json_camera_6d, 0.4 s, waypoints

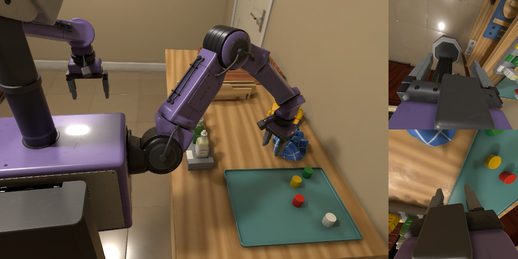R 286 65 1019, -9 75 65, 59 57 -58, 52. L -351 -120 944, -8 76 65, 98 -6 19, 94. Base. Camera 801, 8 -76 -65
{"right": {"position": [0.286, 0.065, 1.019], "rotation": [0.805, -0.329, 0.493, 0.586, 0.568, -0.578], "gripper": 0.052}, "left": {"position": [-0.351, -0.120, 0.944], "rotation": [-0.177, -0.653, 0.736, 0.981, -0.056, 0.186], "gripper": 0.094}, "base": [0.000, 0.000, 0.000]}

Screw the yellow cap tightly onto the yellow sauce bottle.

{"right": {"position": [0.376, 0.159, 0.993], "rotation": [0.737, -0.391, 0.552, 0.671, 0.526, -0.523], "gripper": 0.052}, "left": {"position": [-0.351, -0.120, 0.944], "rotation": [-0.177, -0.653, 0.736, 0.981, -0.055, 0.187], "gripper": 0.094}, "base": [0.000, 0.000, 0.000]}
